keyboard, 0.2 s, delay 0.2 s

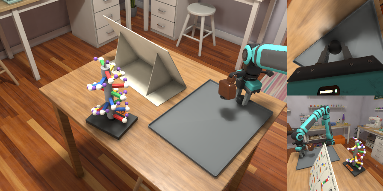R 420 742 816, 0 100 0, 36 0 -93, 37. Camera 1524, 0 66 75, 100 0 0

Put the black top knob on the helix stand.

> a16 r33 s9 x5
